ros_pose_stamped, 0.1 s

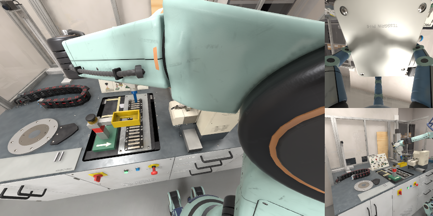R 544 283 1332, 94 -23 -26, 33 84 43, 113, tips 0 -68 147, 69 42 146, -39 21 150. Base. Camera 53 199 1497, 66 -10 -74, -14 -99 0
pose: {position: {x: 0.5441, y: 0.2830, z: 1.3324}, orientation: {x: 0.274, y: 0.745, z: 0.067, w: 0.604}}
gripper: {position: 0.1132}
thumb: {thumb_x: 0.0000, thumb_y: -0.0684, thumb_z: 0.1468}
index: {index_x: 0.0690, index_y: 0.0422, index_z: 0.1460}
middle: {middle_x: -0.0393, middle_y: 0.0207, middle_z: 0.1497}
base: {forward: 0.0000, left: 0.0000, turn_left: 0.000}

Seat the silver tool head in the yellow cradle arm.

pose: {position: {x: 0.4949, y: 0.2964, z: 1.3535}, orientation: {x: 0.252, y: 0.713, z: 0.096, w: 0.647}}
gripper: {position: 0.0982}
thumb: {thumb_x: 0.0000, thumb_y: -0.0370, thumb_z: 0.1459}
index: {index_x: 0.0314, index_y: 0.0132, index_z: 0.1514}
middle: {middle_x: -0.0304, middle_y: 0.0168, middle_z: 0.1497}
base: {forward: -0.0001, left: 0.0001, turn_left: 0.000}
